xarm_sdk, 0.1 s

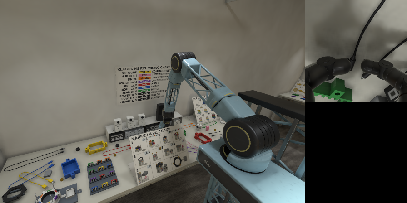R -24 -691 827, -7 -19 -98, 50 -85 13, 14, tips 0 -20 158, 30 124 157, 0 18 160, -30 123 159. Base. Camera 591 241 1636, -42 -82 -39, -90 44 5
arm.set_servo_cartesian([-24.4, -691.1, 827.0, 172.2, 9.0, 29.2])
arm.set_gripper_position(80)
arm.move_thumb(0.0, -20.1, 157.8)
arm.move_index(30.3, 124.3, 156.9)
arm.move_middle(0.0, 17.5, 160.2)
arm.move_ring(-30.3, 122.7, 158.8)
base.move(0.0, 0.0, 0.0)

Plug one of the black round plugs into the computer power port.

arm.set_servo_cartesian([-25.4, -691.2, 813.7, 172.0, 9.1, 29.2])
arm.move_thumb(0.0, -20.4, 157.6)
arm.move_index(30.3, 124.0, 157.4)
arm.move_middle(0.0, 17.6, 160.1)
arm.move_ring(-30.3, 125.8, 154.8)
